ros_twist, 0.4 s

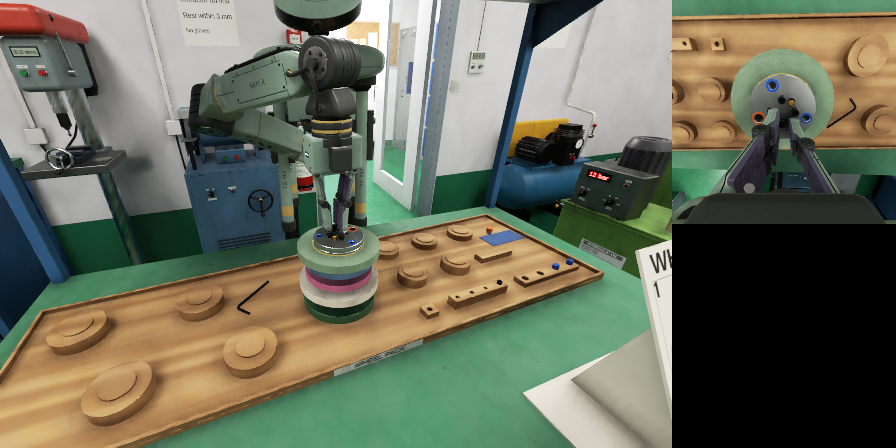R 686 4 179, 0 0 -100, 28 -96 0, 12. Base. Camera 1175 -23 418, -89 6 -45, 7 100 -1

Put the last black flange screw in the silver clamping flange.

twist: {linear: {x: 0.000, y: 0.004, z: 0.007}, angular: {x: 0.00, y: 0.00, z: 0.00}}
gripper: {position: 0.016}
cmd_vel: {linear: {x: 0.000, y: 0.000}, angular: {z: 0.000}}
